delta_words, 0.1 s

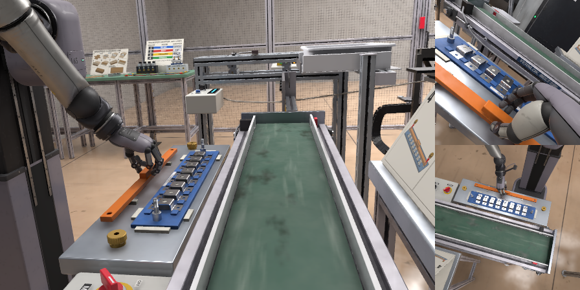R -175 266 802, 5 96 29, 99 0 -16, 22, tips 13 22 105, 20 56 105, 5 57 105, -8 34 55. Base. Camera 1138, -1 26 96, 100 5 0

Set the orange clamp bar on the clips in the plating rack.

R right 0 close 7t500504500i500495500m500495500r500500500 B500500500
